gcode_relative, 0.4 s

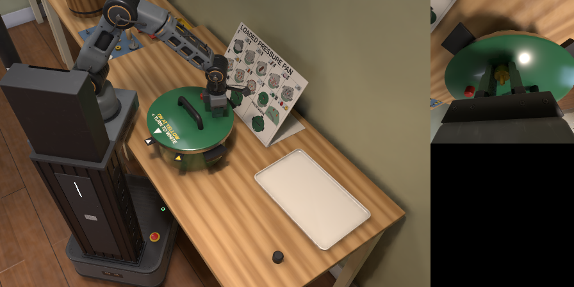R 91 -431 182, 0 1 -100, -95 -32 0, 26. Base. Camera -929 -616 1254, 63 12 -77, 18 -98 0

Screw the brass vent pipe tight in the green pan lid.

G91 G1 X0.0 Y0.1 Z0.0 A-0.4 B-0.1 C0.2 S41.9
